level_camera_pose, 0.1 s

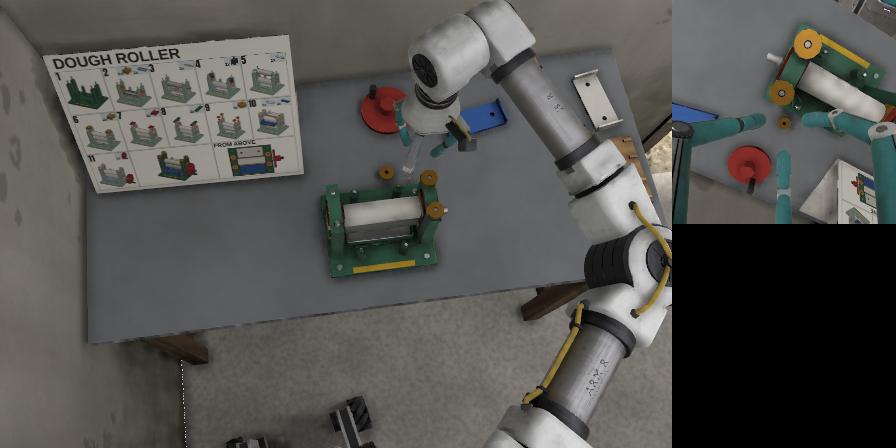R 136 970 447, 0 100 0, -100 0 -9, 43, tips 0 -28 200, 24 14 200, -24 14 200. Base. Camera 1179, 0 95 31, 100 0 0
R534742362500600500400500491043t500500500i500500500m500500500 B500500500

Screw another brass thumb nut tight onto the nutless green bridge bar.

R530745367500600500420500440043m500501500
